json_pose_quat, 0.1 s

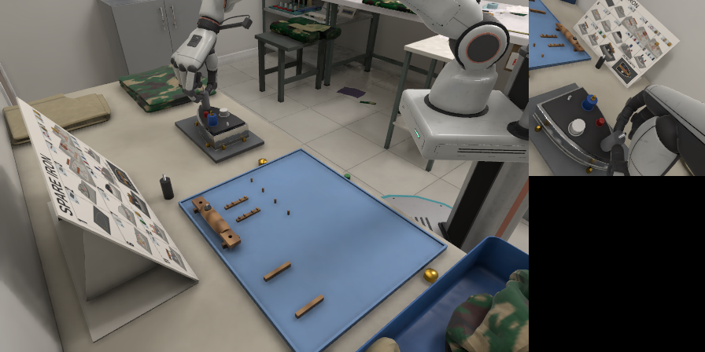R 804 9 100, 0 0 -100, 50 87 0, 7, tips 19 46 154, 29 85 156, 9 64 99, -14 59 87, -31 58 79. Base. Camera 537 955 551, 7 -79 -61, -100 -8 -2
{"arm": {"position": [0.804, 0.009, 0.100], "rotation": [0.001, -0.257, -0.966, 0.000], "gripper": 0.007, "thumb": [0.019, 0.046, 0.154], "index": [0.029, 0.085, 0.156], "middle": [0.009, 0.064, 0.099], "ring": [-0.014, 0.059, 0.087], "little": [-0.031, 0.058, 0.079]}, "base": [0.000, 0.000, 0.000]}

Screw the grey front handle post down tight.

{"arm": {"position": [0.803, 0.009, 0.100], "gripper": 0.000, "thumb": [0.028, 0.053, 0.151], "index": [0.026, 0.079, 0.153], "middle": [0.009, 0.064, 0.098], "little": [-0.030, 0.058, 0.079]}}
